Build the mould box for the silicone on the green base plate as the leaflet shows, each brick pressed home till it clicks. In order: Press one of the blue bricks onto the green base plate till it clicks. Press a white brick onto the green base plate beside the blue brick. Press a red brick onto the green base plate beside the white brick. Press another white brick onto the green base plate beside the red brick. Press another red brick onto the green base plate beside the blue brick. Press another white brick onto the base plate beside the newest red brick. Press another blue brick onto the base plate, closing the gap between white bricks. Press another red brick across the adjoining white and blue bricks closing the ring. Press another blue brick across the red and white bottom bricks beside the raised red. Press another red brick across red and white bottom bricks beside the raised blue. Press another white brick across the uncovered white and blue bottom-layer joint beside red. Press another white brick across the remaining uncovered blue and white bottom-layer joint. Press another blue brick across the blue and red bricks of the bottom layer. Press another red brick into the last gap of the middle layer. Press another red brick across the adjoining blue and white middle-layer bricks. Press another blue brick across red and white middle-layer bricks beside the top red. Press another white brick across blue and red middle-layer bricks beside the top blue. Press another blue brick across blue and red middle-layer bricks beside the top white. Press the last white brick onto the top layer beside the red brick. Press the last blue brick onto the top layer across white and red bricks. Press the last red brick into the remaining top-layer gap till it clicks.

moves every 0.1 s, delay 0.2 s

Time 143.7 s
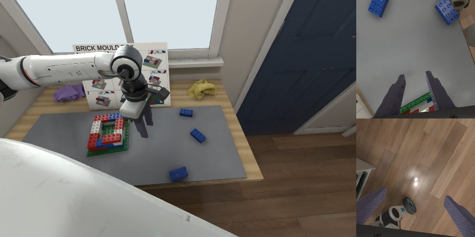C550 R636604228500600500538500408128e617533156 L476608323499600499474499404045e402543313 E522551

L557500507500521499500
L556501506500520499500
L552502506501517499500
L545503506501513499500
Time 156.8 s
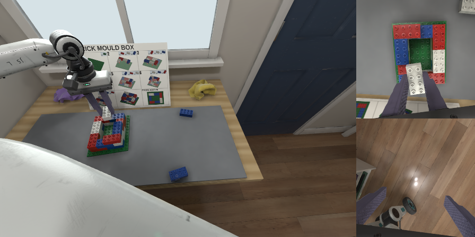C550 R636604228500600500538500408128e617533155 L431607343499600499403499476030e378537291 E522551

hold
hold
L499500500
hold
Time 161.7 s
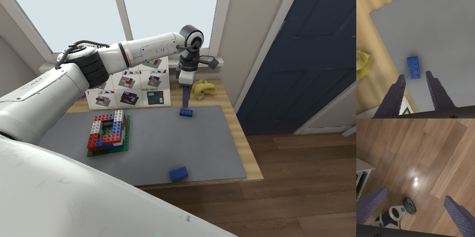C550 R636604228500600500538500408128e617533156 L512610361499600499480499402045e445544325 E522551

hold
L500512500
L500524500
L500530500
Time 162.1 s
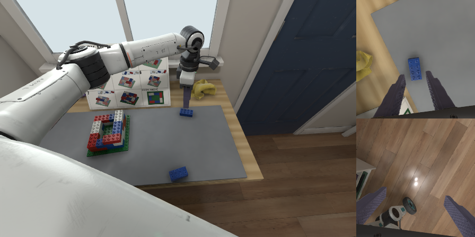C550 R636604228500600500538500408128e617533156 L512610361500600500480500402045e446545325 E522551

L500529500
L500524500
L500518500
L501512500
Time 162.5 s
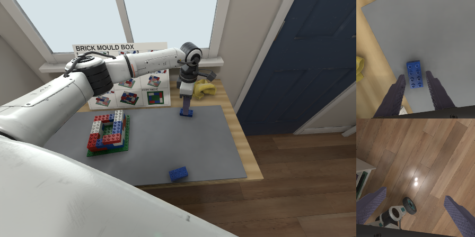C550 R636604228500600500538500408128e617533155 L512623361500600500480500402045e447550324 E522551

L500508500500500500460
L500503500500500500460
L500501500500500500460
L501500500500500500463
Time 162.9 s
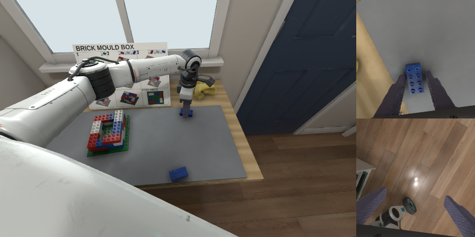C550 R636604228500600500538500408128e617533155 L512628361500600500480500402045e447553323 E522551

hold
L500500500
L500498500
L499489501
L499477501
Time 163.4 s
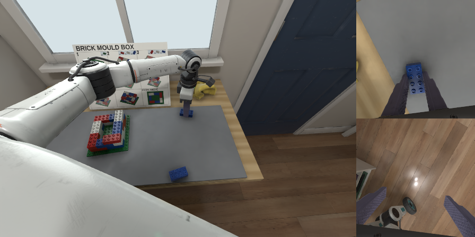C550 R636604228500600500538500408128e617533155 L512628361500600500480500402030e448553323 E522551

L496465499500498500500
L490458497500497500500
L475459496500496500500
L460467494499495500500
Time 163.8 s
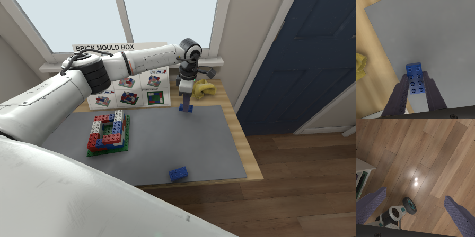C550 R636604228500600500538500408128e617533155 L511616361500600500482500402030e445549324 E522551

L449481493499494500500
L444494492499493501500
L442501491499493501500
L441502491499493500500
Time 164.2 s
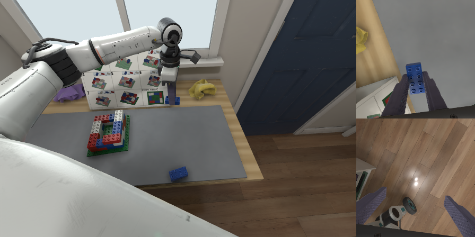C550 R636604228500600500538500408128e617533155 L493604358500600501490501401030e429543324 E522551

L442501491499493500500
L443501491499493501500
L444501491499493501500
L444501491499493500500
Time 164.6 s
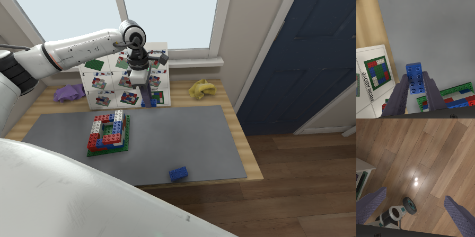C550 R636604228500600500538500408128e617533155 L467604355500600501500501400030e406543316 E522551

L443500491499493500500
L444500491500494501500
L448503491500495501500
L455506491500496500500
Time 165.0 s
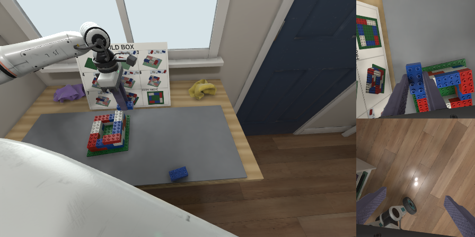C550 R636604228500600500538500408128e617533155 L442604351500600500511500401030e388540302 E522551

L466510494499497500500
L477511497499498501500
L489507499500499501500
hold
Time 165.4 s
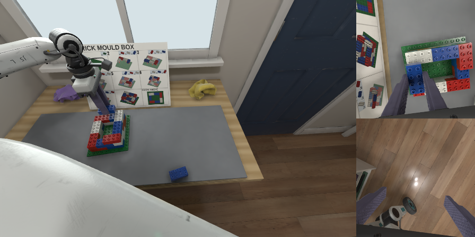C550 R636604228500600500538500408128e617533156 L425608348500600500516500401030e378537290 E522551

hold
L500500500
hold
L500503500
L500506500500499500500
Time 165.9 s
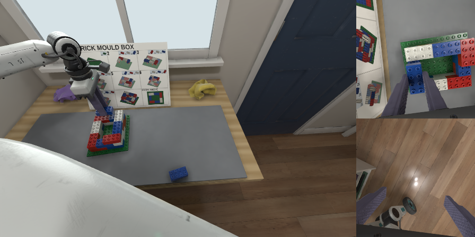C550 R636604228500600500538500408128e617533155 L423609348500600500517500401030e377537288 E522551

L500509500
L501510499
L503510499
L504509500
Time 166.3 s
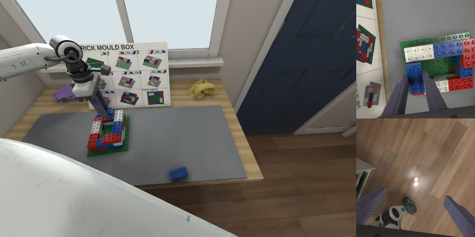C550 R636604228500600500538500408128e617533155 L423612348500600500518500402030e377537289 E522551

L502508500
L501506501
L501503503
L500503505
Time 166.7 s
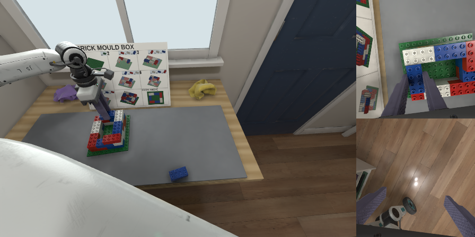C550 R636604228500600500538500408128e617533156 L424615347500600500518500402030e378538289 E522551

L501503503
L502504499
L501510499
L500516500
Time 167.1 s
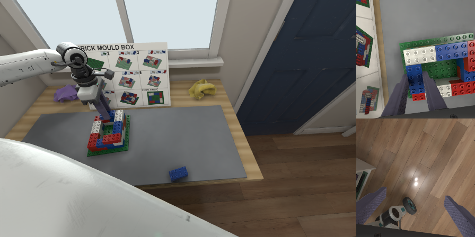C550 R636604229500600500538500408128e617533156 L424616348499600500517500402030e378538290 E522551

L500516500
hold
hold
L500508500
L500503500499500499515
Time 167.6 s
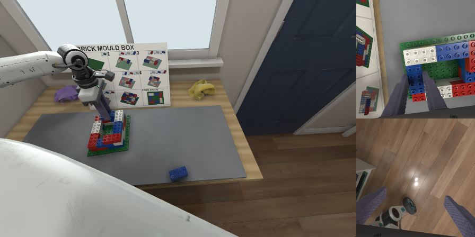C550 R635604229500600500538501408128e617533156 L424617349499600501517501402030e378539291 E522551

L500501500
hold
hold
hold
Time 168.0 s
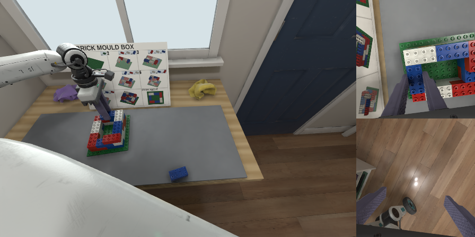C550 R636604228500600500538500408128e617533156 L424616348500600500517500401030e378538290 E522551

hold
L500498500
L500490500
L498481497
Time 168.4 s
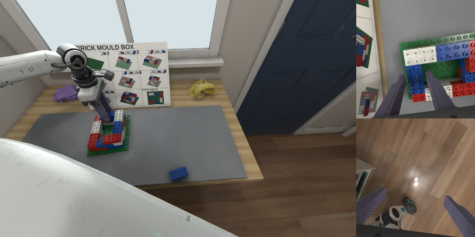C550 R636604228500600500538500408128e617533155 L424617348500600500517500401045e378538290 E522551

L491479485
L484483471500502500500
L478490459500503500500
L475496451500503500500
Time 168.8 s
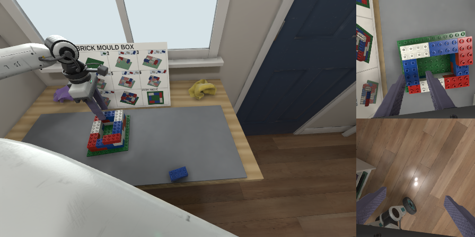C551 R636604228500600500538500408128e617533155 L421609344500600500517500401045e376536286 E522551

L474499448499504500500e484483445
L474499447499504500500
L475500448499504500500
L475501448499504500500
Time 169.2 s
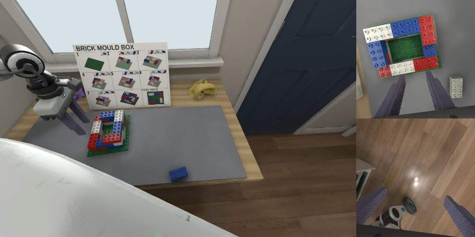C550 R636604228500600500538500408128e617533156 L410608323500600501511501401045e368528265 E522551

L477503453499503500500e505486444
L480505460499502500500e507491451
L484506471
L489506480499501500500
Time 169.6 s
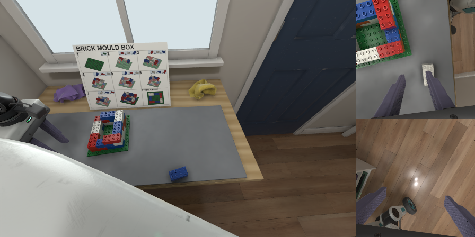C550 R636604228500600500538500408128e617533156 L400608301500600501506501400045e367520239 E522551

L494504489
hold
L500500500500500500500
hold
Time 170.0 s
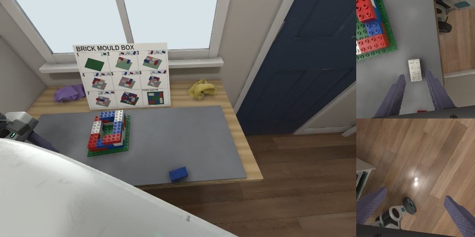C550 R636604228500600500538500408128e617533156 L395611294500600500505500400045e370518227 E522551

L500502501
L499512501500501500500
L499523501
L499529502
L499529502e496507516
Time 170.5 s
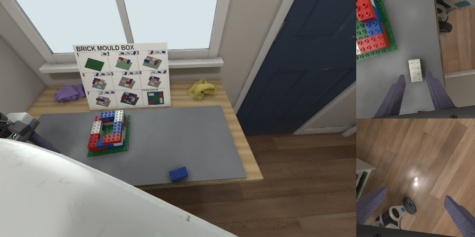C550 R636604228500600500538500408128e617533156 L395613294500600500504500400045e370518229 E522551

L499524501e497508513
L500518501e497505508
L500511500e499503507
L500507500e499501503
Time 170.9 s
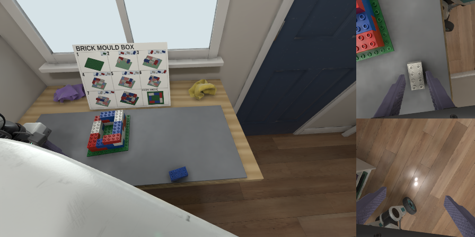C551 R636604228500600500538500408128e617533155 L395624295500600500504500400045e368520235 E522551

hold
hold
L500500500500500500460
L501500500500500500460
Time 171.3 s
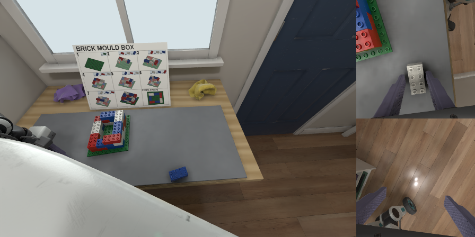C550 R636604228500600500538500408128e617533155 L395628295500600500504500400045e367522237 E522551

L500500500500500500460
hold
L500500500500500500460
L500500500500500500490
L500498500500500500490
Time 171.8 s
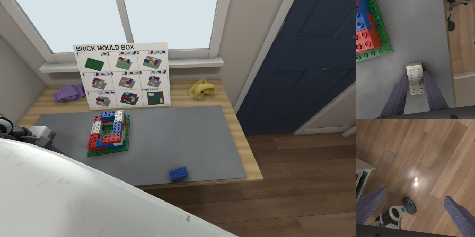C550 R636604228500600500538500408128e617533156 L395628295500600500504500400031e367521237 E522551

L500490500500500500490
L501479500
L501468500e504495483
L502460501e505496484
